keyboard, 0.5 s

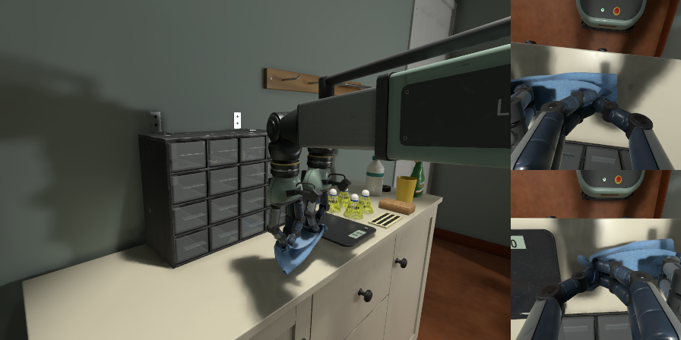R 150 272 641, -4 100 -3, -71 -5 -71, 0, tips 0 -7 143, 12 8 145, -12 7 145. L 68 271 559, 3 100 4, -71 5 -71, 0, tips 0 5 143, 12 -6 145, -12 -7 145. Camera 1153, 0 20 98, 100 -1 0

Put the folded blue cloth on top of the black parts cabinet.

R> a11 r26 w5 i1 j1 L> a11 r26 w5 i1 j1
